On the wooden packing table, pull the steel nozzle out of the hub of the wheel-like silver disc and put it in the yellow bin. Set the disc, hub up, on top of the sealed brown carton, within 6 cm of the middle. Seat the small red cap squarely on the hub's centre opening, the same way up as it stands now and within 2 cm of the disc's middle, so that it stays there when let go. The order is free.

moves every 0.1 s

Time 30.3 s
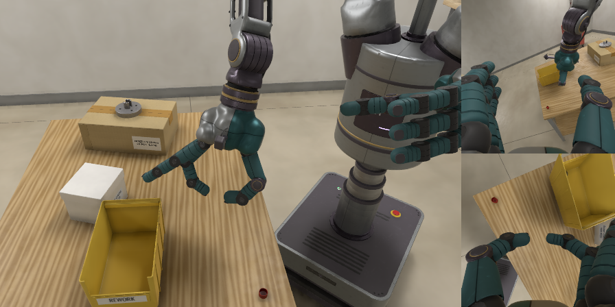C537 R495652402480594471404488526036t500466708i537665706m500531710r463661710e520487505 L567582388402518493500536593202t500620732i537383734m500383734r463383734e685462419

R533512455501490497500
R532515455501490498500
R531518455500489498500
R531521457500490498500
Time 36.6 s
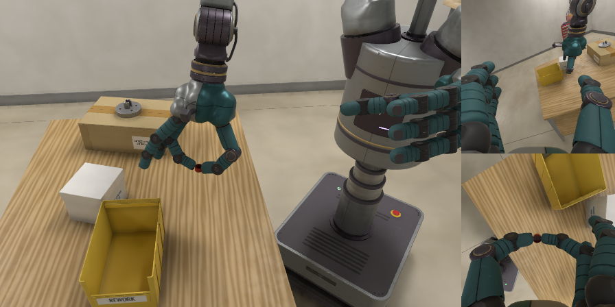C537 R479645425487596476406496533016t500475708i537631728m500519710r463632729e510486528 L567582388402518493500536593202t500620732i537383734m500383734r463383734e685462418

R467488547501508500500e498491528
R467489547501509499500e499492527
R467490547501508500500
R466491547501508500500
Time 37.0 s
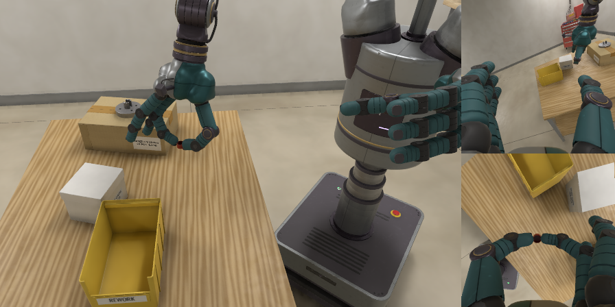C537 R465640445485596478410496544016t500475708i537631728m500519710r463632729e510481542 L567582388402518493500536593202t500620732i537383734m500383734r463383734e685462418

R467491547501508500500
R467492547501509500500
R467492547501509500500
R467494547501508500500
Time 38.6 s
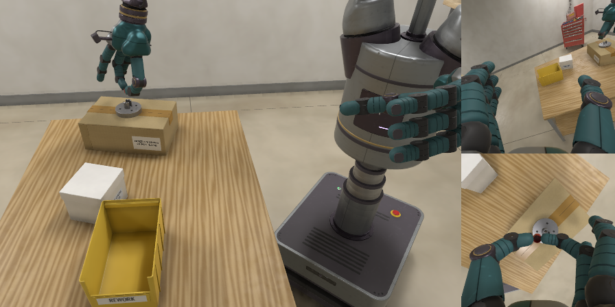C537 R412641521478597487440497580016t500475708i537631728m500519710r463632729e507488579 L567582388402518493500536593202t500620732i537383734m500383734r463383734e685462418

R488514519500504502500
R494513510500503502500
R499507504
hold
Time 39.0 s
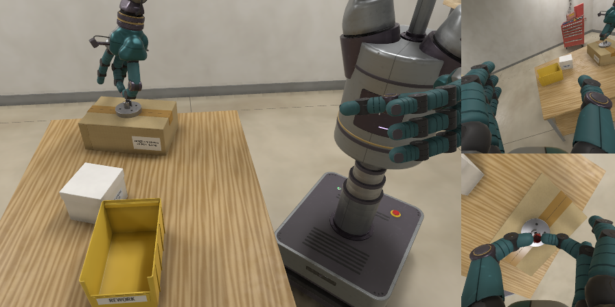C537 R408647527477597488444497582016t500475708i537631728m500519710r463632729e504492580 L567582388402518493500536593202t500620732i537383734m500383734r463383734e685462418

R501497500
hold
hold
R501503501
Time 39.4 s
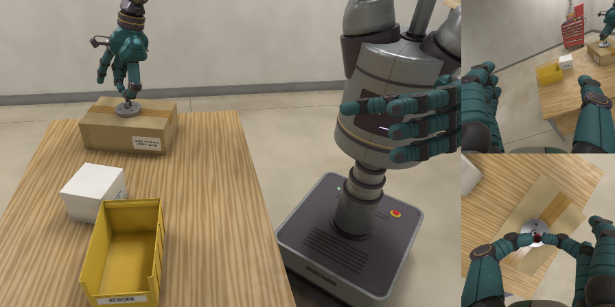C537 R407647527477597489444496582016t500475708i537631728m500519710r463632729e504492580 L567582388402518493500536593202t500620732i537383734m500383734r463383734e685462418

R501508501
R501511501
R502509500
R502506500
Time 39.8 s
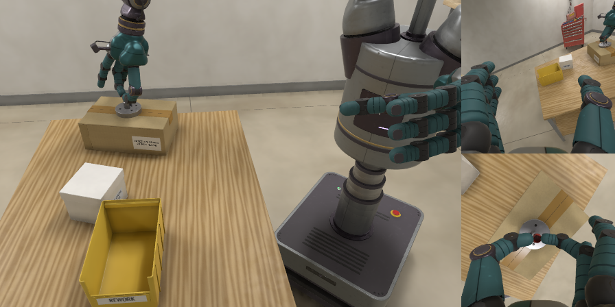C537 R407651527477597489443496582016t500475708i537631728m500519710r463632729e503495580 L567582388402518493500536593202t500620732i537383734m500383734r463383734e685462418

R502503500
hold
hold
hold
hold
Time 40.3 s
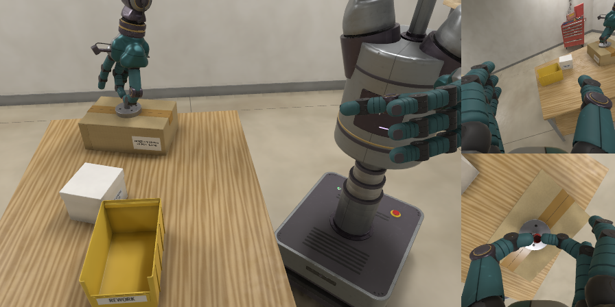C537 R407652527476597489444496582016t500475707i537631728m500519710r463632729e502495579 L567582388402518493500536593202t500620732i537383734m500383734r463383734e685462418

R501500501t500502499m500497499
Rt500501500m500499500
Rt500499500m500501500
Rt500498500m500501500
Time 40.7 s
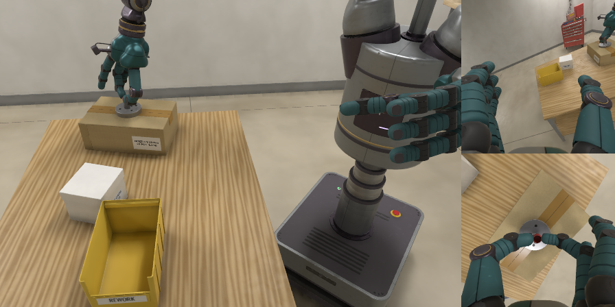C537 R407652527477597489444496582017t500474707i537631728m500520710r463632729e502495579 L567582388402518493500536593202t500620732i537383734m500383734r463383734e685462418

R502499501t500497500m500502500
R502497500t500497501m500502500
R502491500t500493501i500506497m500508500r500506497
R502484500t500491502i500517490m500509500r500518489
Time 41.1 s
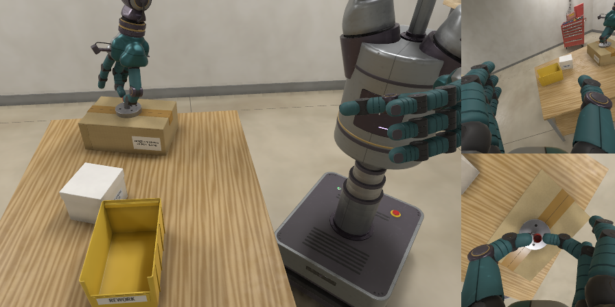C537 R407652527477597489444496582023t500472707i537632728m500523710r463633729e503495580 L566582388402518493500536593202t500620732i537383734m500383734r463383734e685462418

R503474501499500502500t500495500i500520488m500507500r500521486
R505467501498500503500t500501500i500519488m500501500r500519487
R512460503497500505500t500497500i500514490m500505500r500516488e522468506
R519457504496500507500t500492503i500512491m500510504r500511491
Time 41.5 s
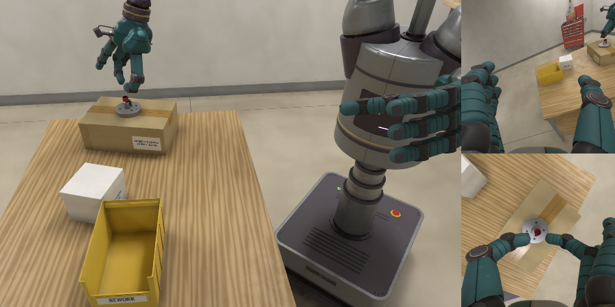C537 R409640528472595487444495583033t500467708i537655714m500529711r463657713e509485582 L567582388402518493500536593202t500620732i537383734m500383734r463383734e685462418

R526459505495500507500t500488511i500509493m500514514
R528465506495499506500t500484523i500506495m500517523r500503497
R526472505496499505500t500484521m500514519r500502498
R523478504497499504500m500509510
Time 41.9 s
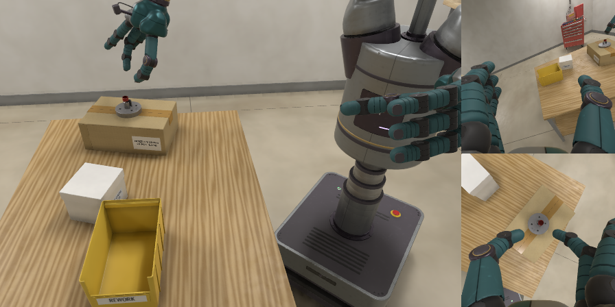C537 R419625529461590481444494583071t500450727i537662709m500549732r463663707e524468584 L567582388402518493500536593202t500620732i537383734m500383734r463383734e685463418

R520484502497500502500t500492506i500503497
R516488503498500501500t500495502i500505495
R509493502t500502497
Rt500503498
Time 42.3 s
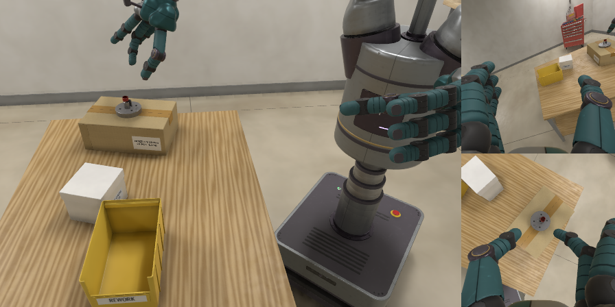C537 R425620530458588478444494583081t500443733i537660710m500552734r463664707e531462585 L567582388402518493500536593202t500620732i537383734m500383734r463383734e684463418

Ri500506495
hold
Ri500504496
Ri500500499
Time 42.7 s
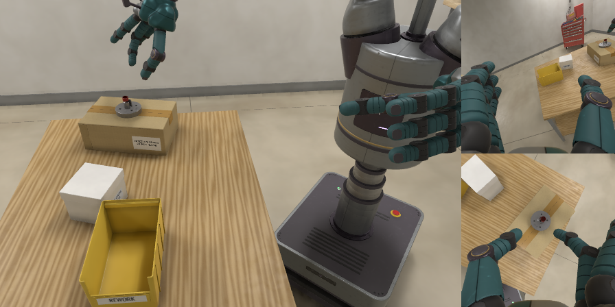C537 R425620530459589478444494583080t500444732i537665706m500552734r463664707e530463586 L567582388402518493500536593202t500620732i537383734m500383734r463383734e684462418

R503497499i500499501
R504497499
hold
hold
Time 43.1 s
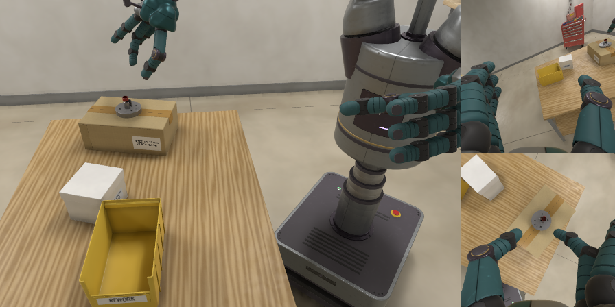C537 R426620530459588478444494583080t500444732i537664706m500552734r463664707e531462585 L567582388402518493500536593202t500620732i537383734m500383734r463383734e685462418

hold
hold
hold
hold
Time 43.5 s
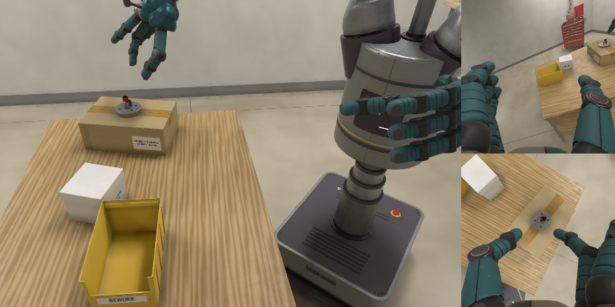C537 R425620530459589478444494583080t500444732i537664707m500552734r463664707e531462585 L567582388402518493500536593202t500620732i537383734m500383734r463383734e685462418

hold
hold
hold
hold
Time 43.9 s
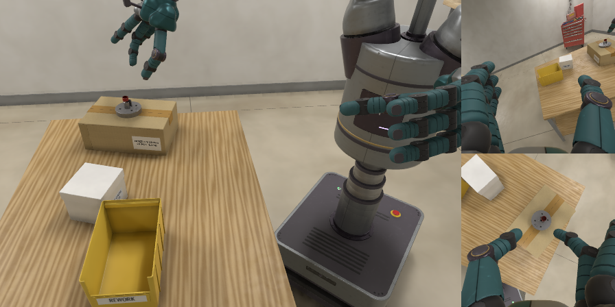C537 R426620530459589478444494583080t500444732i537664707m500552734r463664707e531462585 L567582388402518493500536593202t500620732i537383734m500383734r463383734e685462418

done
